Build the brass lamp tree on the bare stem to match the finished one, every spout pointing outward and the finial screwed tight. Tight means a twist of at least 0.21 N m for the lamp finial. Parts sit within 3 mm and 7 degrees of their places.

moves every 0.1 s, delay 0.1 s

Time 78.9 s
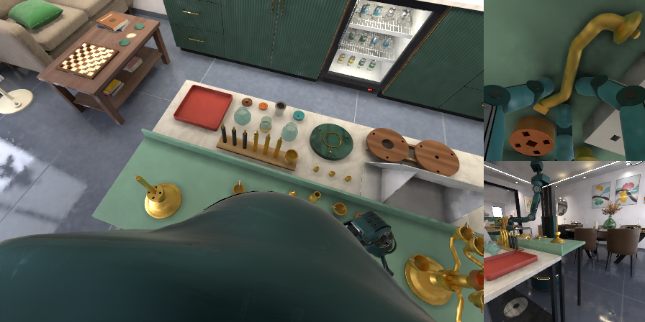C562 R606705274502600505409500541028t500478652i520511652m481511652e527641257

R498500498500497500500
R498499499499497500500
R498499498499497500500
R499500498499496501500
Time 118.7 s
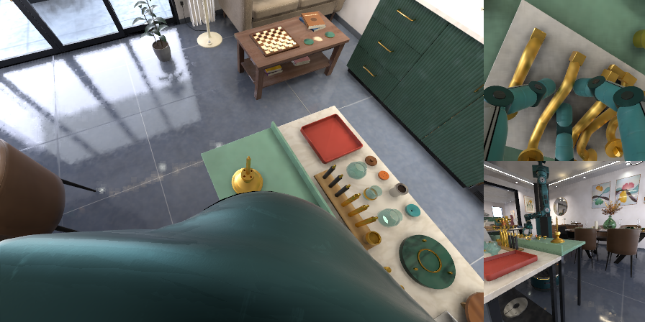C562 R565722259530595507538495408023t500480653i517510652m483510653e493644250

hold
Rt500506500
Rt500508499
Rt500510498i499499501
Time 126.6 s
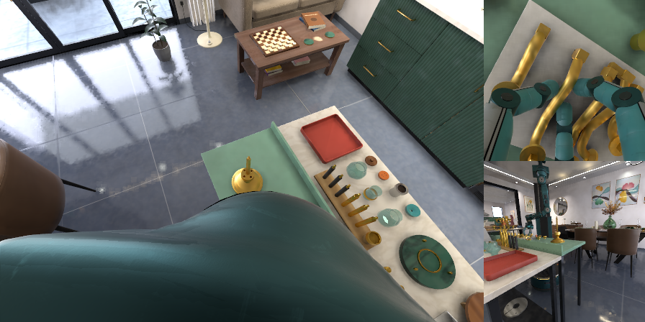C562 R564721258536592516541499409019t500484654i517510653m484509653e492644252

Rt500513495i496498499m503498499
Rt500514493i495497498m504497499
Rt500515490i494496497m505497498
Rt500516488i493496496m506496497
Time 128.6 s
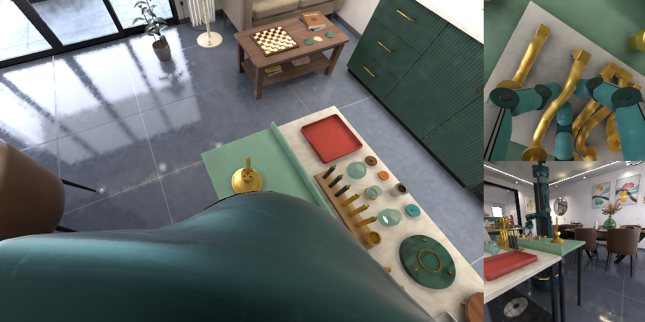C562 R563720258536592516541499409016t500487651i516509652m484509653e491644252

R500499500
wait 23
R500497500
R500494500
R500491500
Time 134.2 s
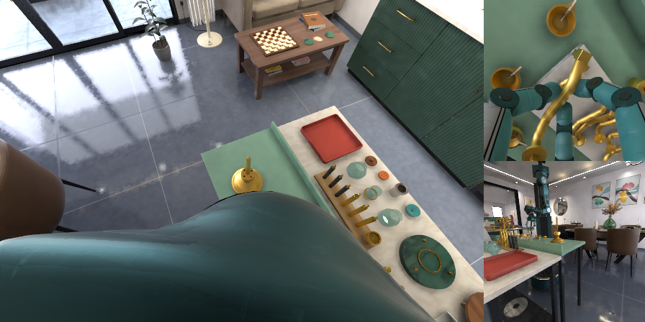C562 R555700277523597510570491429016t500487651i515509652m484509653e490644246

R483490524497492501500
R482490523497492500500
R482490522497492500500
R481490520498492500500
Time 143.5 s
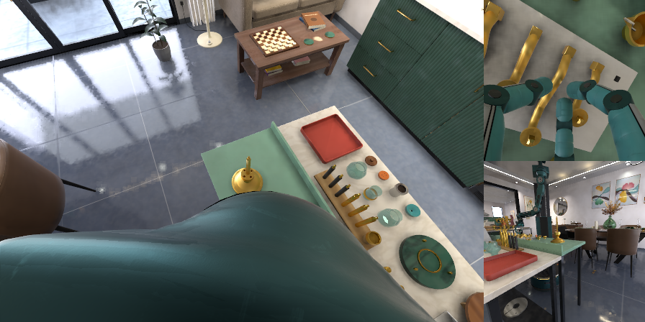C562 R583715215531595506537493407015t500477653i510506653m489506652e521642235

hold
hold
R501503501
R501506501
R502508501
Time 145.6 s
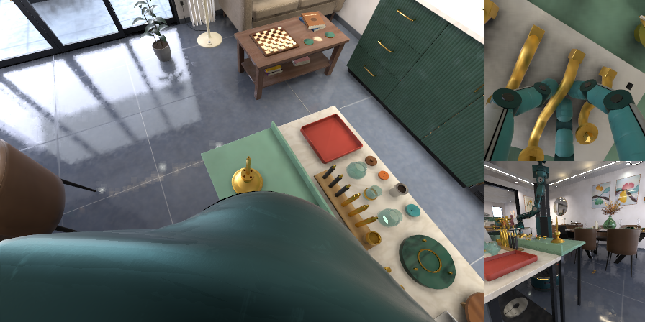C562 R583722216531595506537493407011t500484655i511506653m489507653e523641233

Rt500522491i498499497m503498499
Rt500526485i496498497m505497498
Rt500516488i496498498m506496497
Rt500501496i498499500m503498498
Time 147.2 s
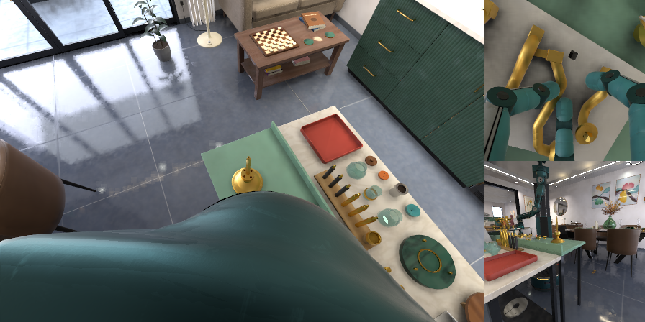C562 R583722216531595506537493407025t500486651i531518653m489506652e523641233

Rt500513499
R500502499500500500500
Rt500509496m503498500
R501503498t500507494m504498499
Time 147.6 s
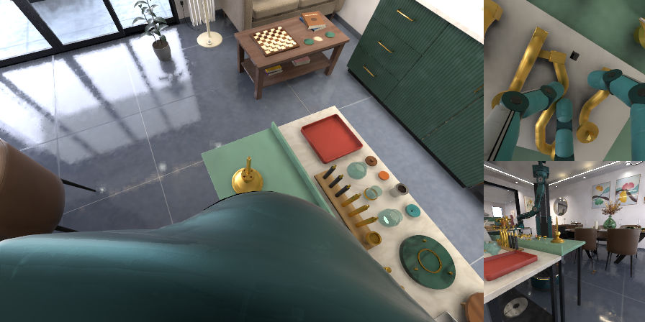C562 R583721216532595507538494408024t500490654i532518654m488507653e523641233

Rt500500495m506497498
Rt500496500m501499499
R501499499t500496500m501499499
R500495500t500495501m499500499
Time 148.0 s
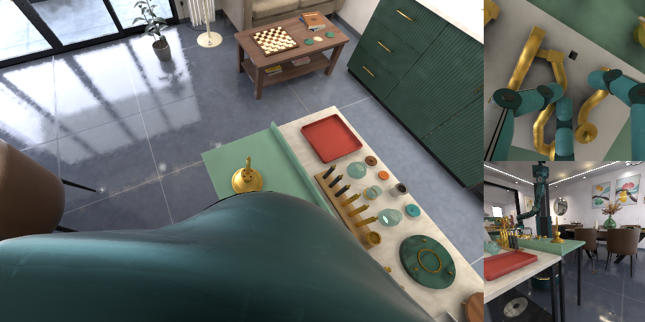C562 R583722216531595506538494408023t500489651i532518654m490506653e523641233

R500492500
R499488501t500500501
R500485501t500502501m499500501
R500484500t500503500i501501499
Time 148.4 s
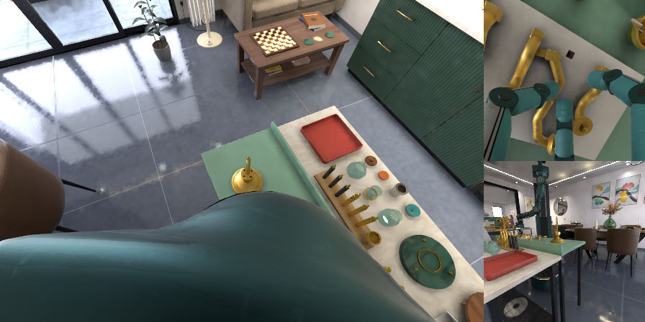C562 R583718216531595506537494407026t500485652i532518654m490506652e521642234

R500484500
R499486500
R500489500
R500491500
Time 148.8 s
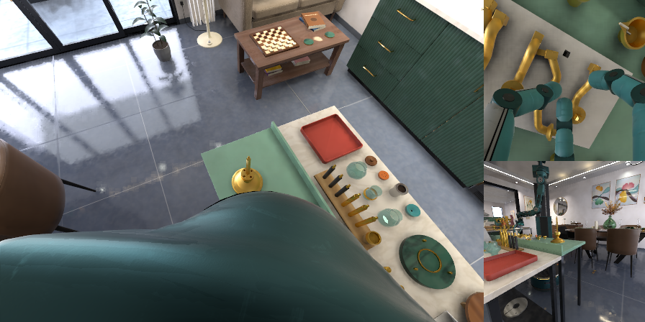C562 R583711216532595506537493407025t500488652i533519653m489506653e520642235

R500494500
R500498500
hold
hold
hold
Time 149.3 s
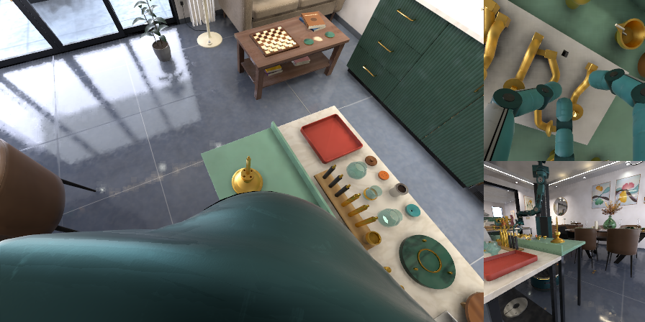C562 R583710216531595506537494407025t500488652i533519653m489506653e519642236

R500499500500500501500
R500498500499500503500
R500497501499500504500
R499496501499500505500
R499495501499500506500
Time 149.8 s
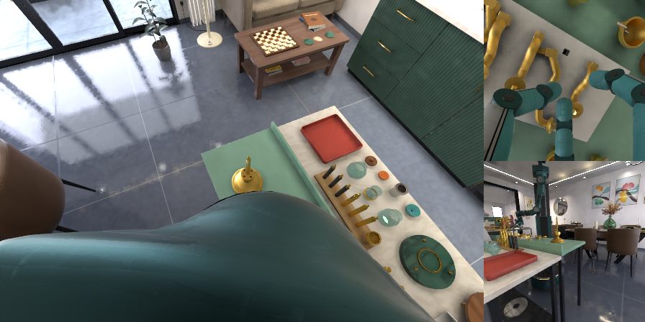C562 R583709216528596505538494408025t500488652i533519653m489506653e520642235

R500495500499500506500
R500497500499500504500
hold
hold
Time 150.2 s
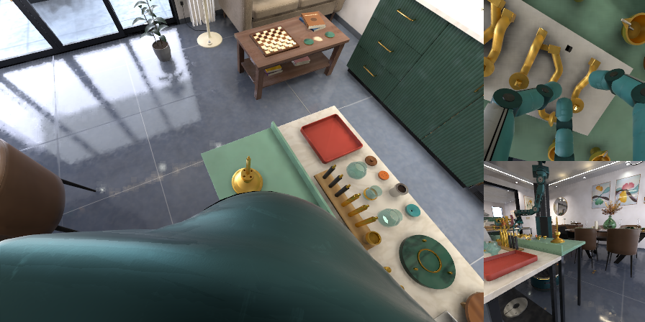C562 R582707216521598504538495408025t500488652i533519653m489506653e523641235

hold
Rt500497501i502501500m497502501
Rt500479506i512507503m482510506
Rt500454507i526515503m460523506
Rt500444502i533519500m448530500
Rt500453495i528516497m456526494
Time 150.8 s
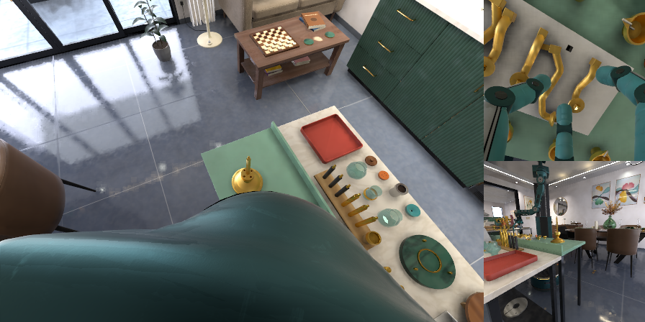C562 R582707216521598504538495408064t500465659i545526656m471517659e523641235

Rt500470492
Rt500486495
hold
hold
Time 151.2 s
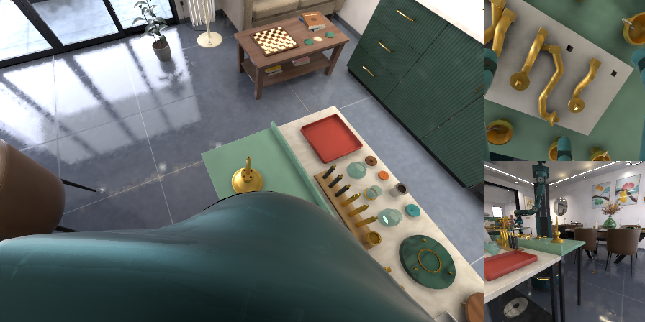C562 R582707216521598504538495408148t500416653i573542653m429541653e523641235

Rt500501500
Rt500512500i495497500m504498500
Rt500513500i490494500m509495500
Rt500511499m510495499
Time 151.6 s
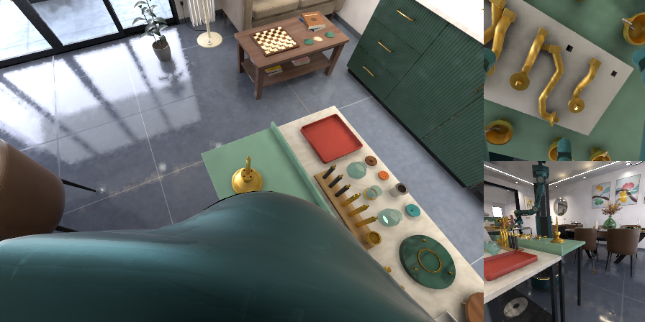C562 R582707216521598504538495408148t500418653i572541653m429541653e523641235

Rt500507499i492495499m509495499
Rt500505500i491495499m509495499
Rt500504500i491495499m511494500
Rt500505500i490494500m511494500
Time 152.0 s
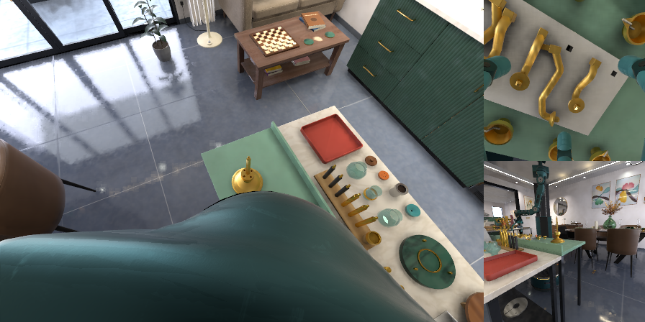C562 R582707216521598504538495408119t500432652i559534653m441534652e523641235

Rt500507500i489494500m511493500
Rt500508500i489494500m511494500
Rt500508500i489494500m511494499
Rt500508500i489494496m511494495
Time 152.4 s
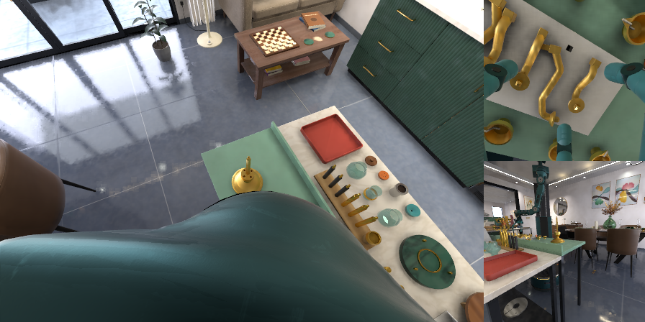C562 R582707216521598504538495408094t500439652i546527652m455526652e523641235

Rt500508500i490494491m510494490
Rt500509500i490494487m511494486
Rt500511497i494496491m504498494
Rt500512492i496498493m503498494
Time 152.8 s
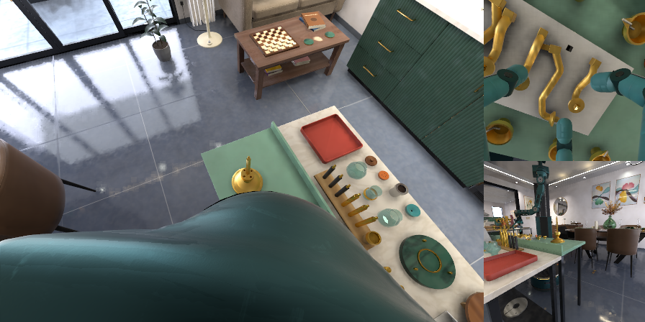C562 R582707216521598504538495408065t500450652i532518644m469518642e523641235

Rt500511488i497498496m502499497
Rt500511489i500500499m500500499
Rt500506499i496498498m503498498
Rt500497503i499500500m501500500
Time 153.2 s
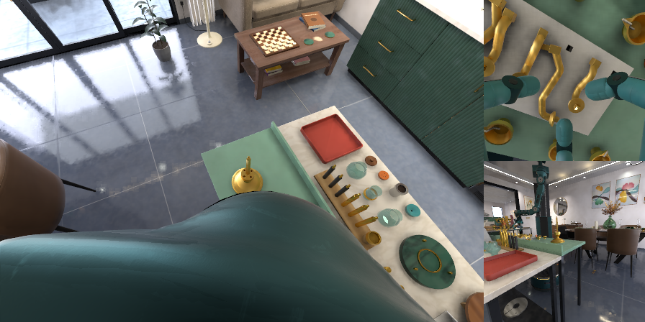C562 R582707216521598504538495408048t500466640i528516637m473516637e523641235

Rt500499498
Rt500502496i499499499m501499499
Rt500505496i495497497m505497497
Rt500502498i501500500m499500500
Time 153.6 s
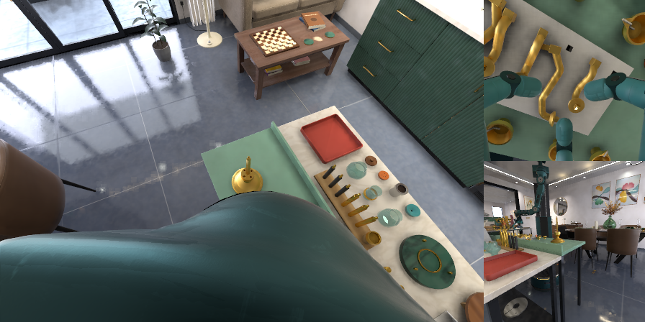C562 R582707216521598504538495408046t500467639i526515636m474515636e523641235

Rt500501498
hold
hold
hold
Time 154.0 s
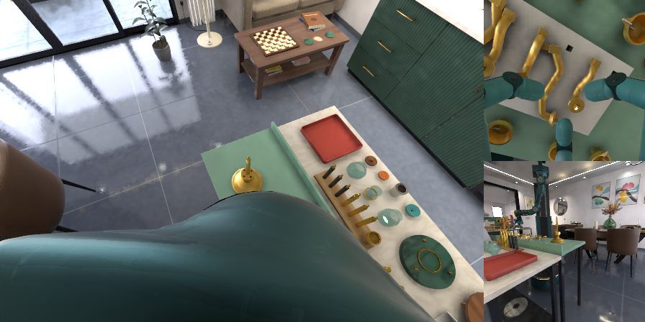C562 R582707216521598504538495408045t500469637i527515636m473515636e523641235

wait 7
Rt500505502i497498502m503498502
hold
Rt500505501
Rt500505500i497498501m503498501
Ri497498501m503498501
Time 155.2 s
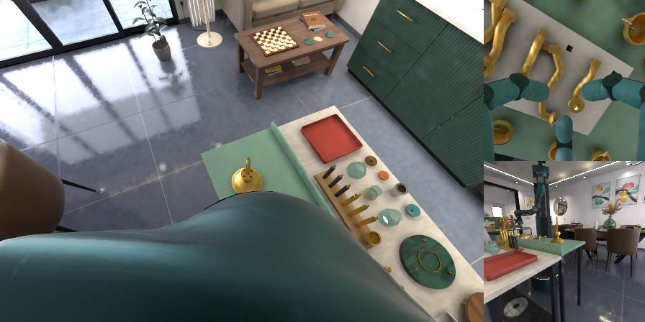C562 R582707216521598504538495408037t500475638i524514638m476514638e523641235

hold
Rt500500501i497498501m503498501
Ri497498501m503498501
Rt500500501
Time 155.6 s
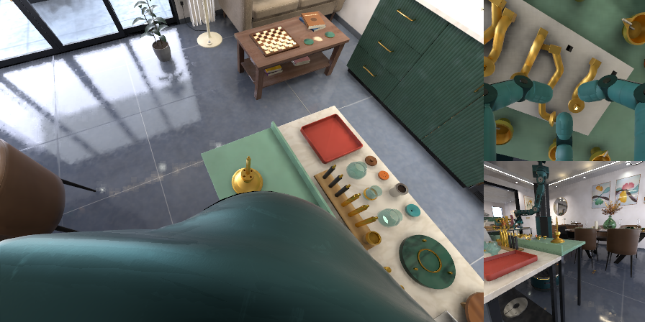C562 R582707216521598504538495408030t500478639i520512639m479512640e523641235

Rt500500501i497498501m503498501
Rt500500501i497498501m503498501
Ri497498501m503498501
Rt500499501i497498501m503498501
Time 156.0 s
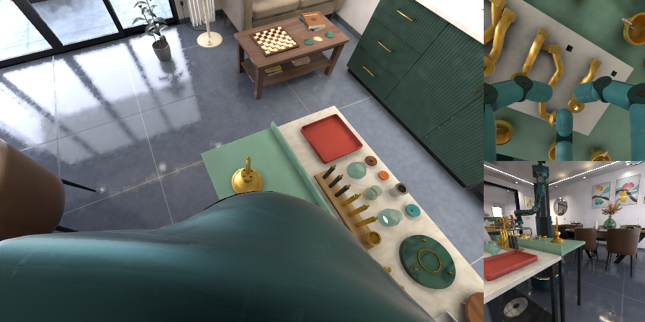C562 R582707216521598504538495408025t500477640i517510641m483510641e523641235

Ri497498501m503498501
Ri497498501m503498501
Rt500500501i497498501m503498501
Rt500500501i497498501m503498501
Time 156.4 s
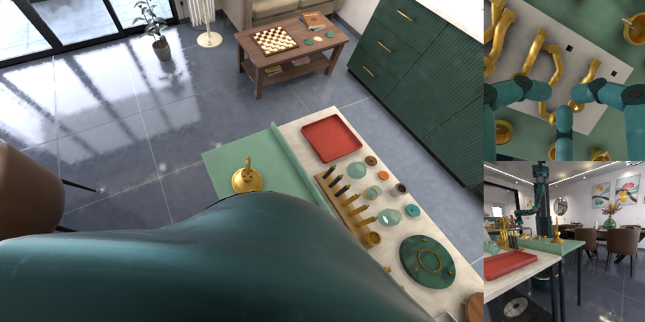C562 R582707216521598504538495408020t500477641i514508642m486508642e523641235

Ri497498501m503498501
R500499503500502500500i497498501m503498501
R501499507500504499500t500500501i497498501m503498501
R501499512501506499500i497498501m503498501
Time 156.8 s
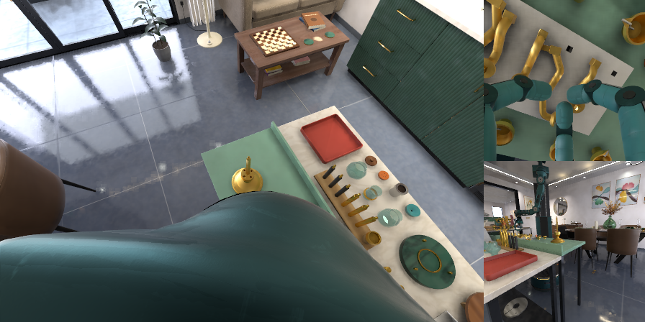C562 R582707217521598503536495407015t500477642i510506644m490506644e522642235

R501499515501509499500i497498500m503498500
R500499519501511498500t500499500i497498500m503498500
R500498522502513498500t500499501i497498500m503498500
R499498524503515498500i497498500m503498500
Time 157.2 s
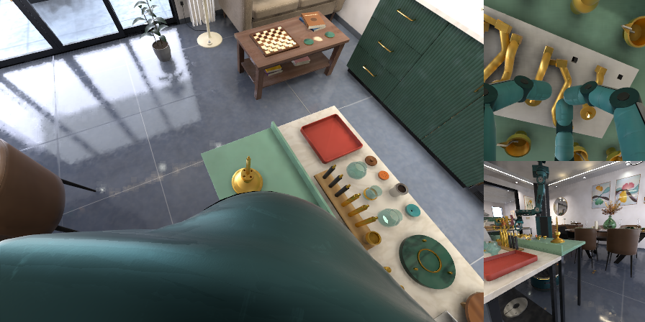C562 R583707224523597502524496403010t500476643i507504645m493504645e518643239

R498499525503517498500t500498502i497498500m503498500
R496499525504518498500t500498503i497498500m503498500
R495499524505517498500t500498503i497498500m503498500
R495499522505517498500t500498503i497498500m503498500
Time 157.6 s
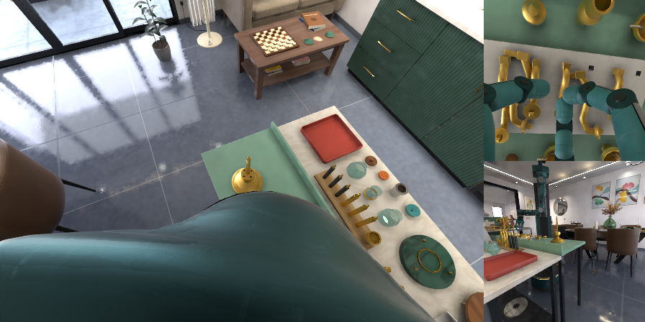C562 R582706234526597500499501400011t500474646i507504647m493504647e509645245

R495500520505517499500t500497503i497498500m503498500
R494501518505517499500t500497503i498499501m502499501
R494502517506517499500t500496503
R493503516506517499500t500496503i499500501m501500501
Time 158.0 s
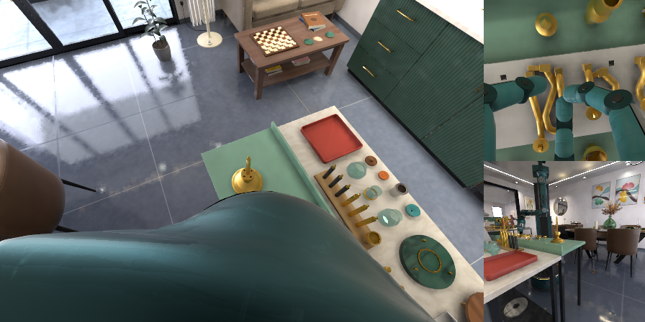C562 R580706242527596501475508403014t500470650i507504649m493504649e500645249

R493503515506517499500t500496502i500500501m500500501
R493503513505518499500i500500501m500500501
R494503512505518499500i501500501m499500501
R494504510506517499500i501500501m499500501
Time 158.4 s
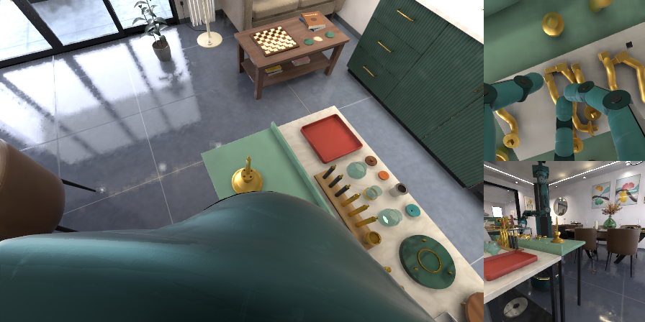C562 R577707248528596501452515414018t500466652i508504651m492505651e492644252

R493504509506517499500i501501501m499500501
R494505507506517499500
R495506506505516499500
R496506504504514499500i500500501
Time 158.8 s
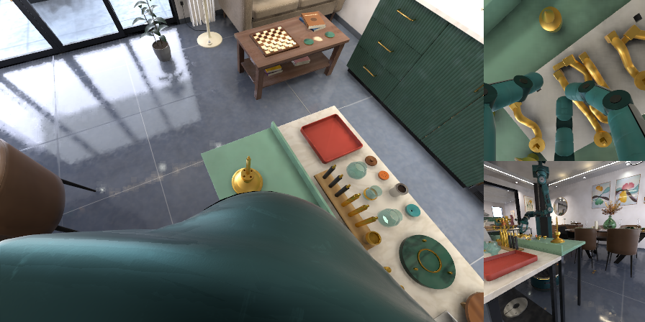C562 R575709251529596503433522430020t500466652i509505652m491505652e484643253

R497506503503512499500
R499506501503510498500
R500506500502507499500
R500508500501504500500
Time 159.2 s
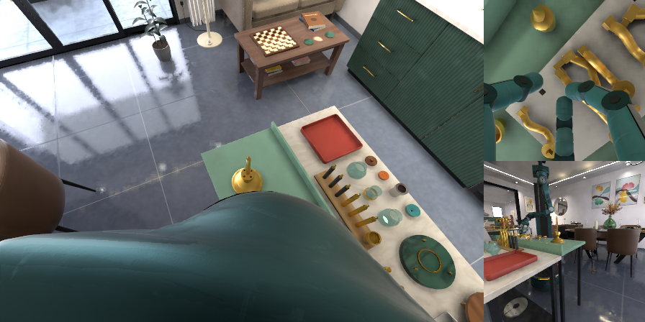C562 R574712252531595502422527443020t500465652i509505653m491505652e480642253

R500510501
hold
R500503500
hold
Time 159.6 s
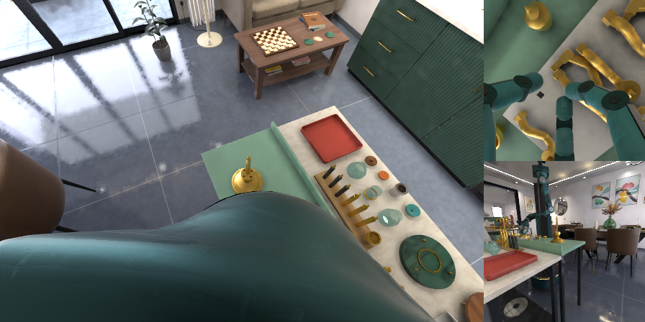C562 R574715252531595502421527445020t500465652i509505653m491505652e481642252

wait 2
Ri503502500m497502500
hold
Ri503502500m497502500
Ri503502500m496502500
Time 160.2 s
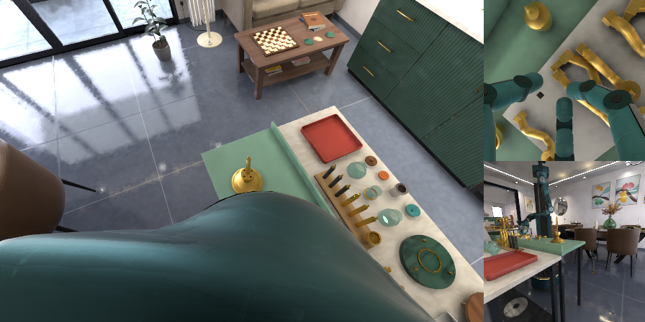C562 R574715252531595502421527445023t500465652i511506653m489506652e481642252

Ri503502499m496502500
Ri503502500
hold
hold
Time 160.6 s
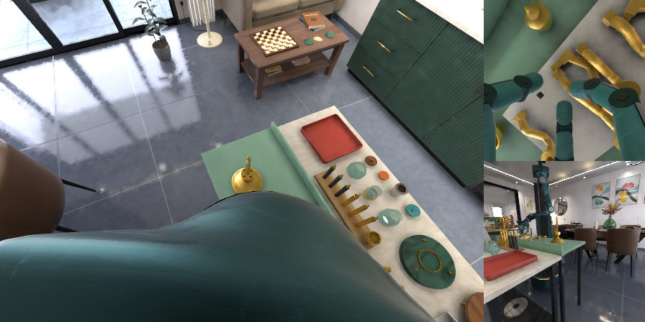C562 R574715252531595502421527445028t500465652i514508652m485508652e481642252

hold
R500503499
R500505498
R500507498
R501507499
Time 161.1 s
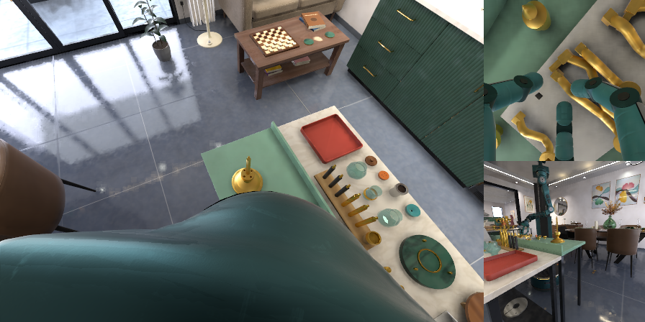C562 R574716252531595502421527444030t500465652i515509652m485509652e481642252

R500508499
R500507500
R499507500
R500507500
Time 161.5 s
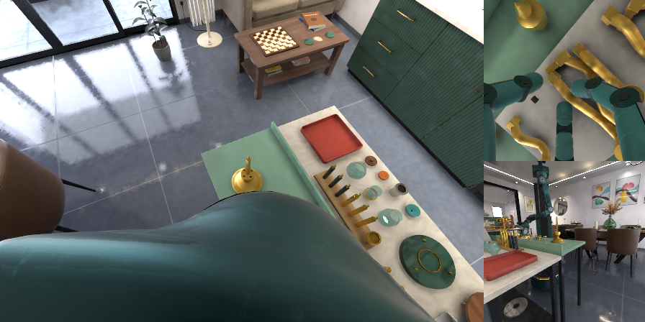C562 R574719252531595502421527445030t500465652i515509652m485509652e482642252

R500506500
R500505500
R500503500
hold
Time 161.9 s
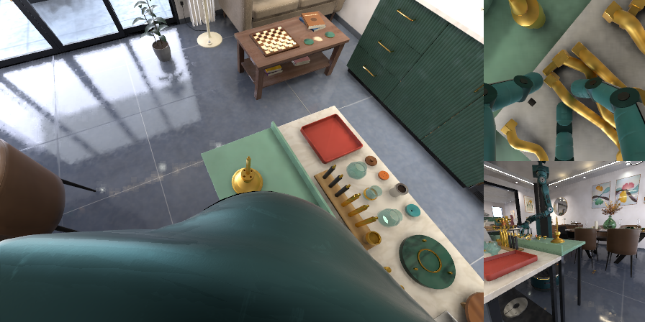C562 R574722252531595502421527444030t500465652i515509652m485509652e483643252

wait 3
Ri497499500m503499500
hold
hold
Ri497499500m503499500
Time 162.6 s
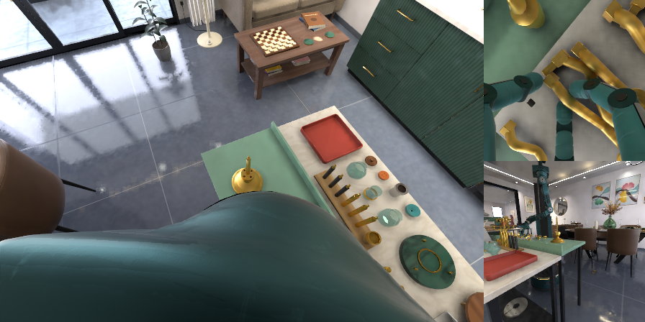C562 R574722252531595502421527445027t500465652i513508653m487508652e484643252

hold
Ri497499500m503499500
hold
hold
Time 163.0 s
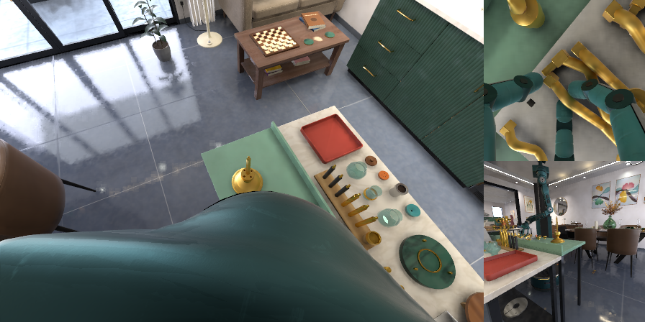C562 R574722252531595502421527445025t500465652i512507653m488507653e484643252

Ri497498500m503498500
hold
Ri496498499
Ri494497497m504498499
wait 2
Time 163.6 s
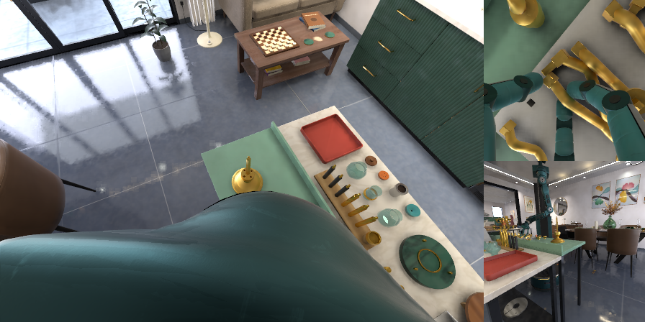C562 R574722252531595502421527445023t500465652i510506654m489506654e484643252

hold
R501499500
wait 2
R501500500501501499500
R501500500503502499500
R501500500504502500500
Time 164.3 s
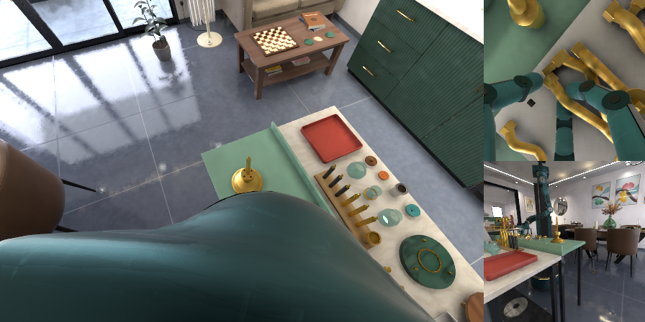C562 R574722252531595502421527445022t500466652i510506653m489506654e484643252

R501500500504502500500
R501500499504503500500
R501500499504503500500
R501500499504503499500
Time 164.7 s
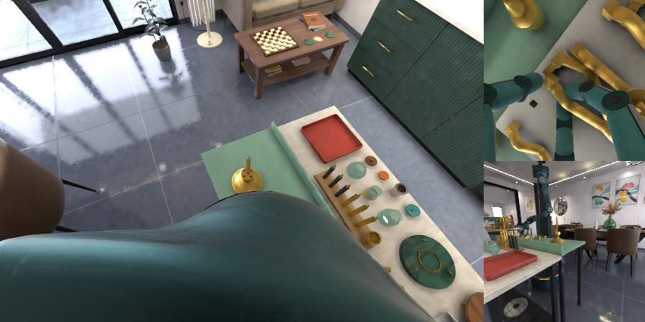C562 R574722252532595506419531449022t500466652i509505653m489507654e484643253

R500500499504502499500
R500500499503502500500
R500500499502502500500
hold
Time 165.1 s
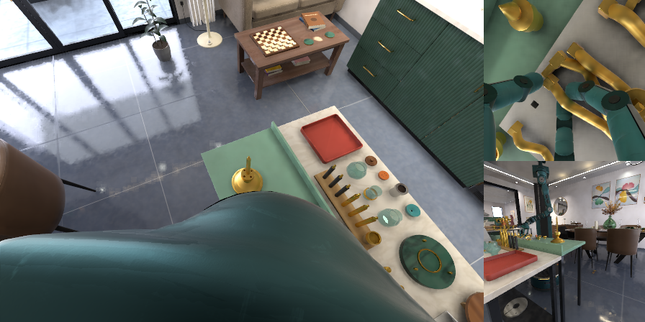C562 R574722251533594510418534454022t500466652i509505653m489507654e485643254

R500500500501500500500
hold
hold
hold
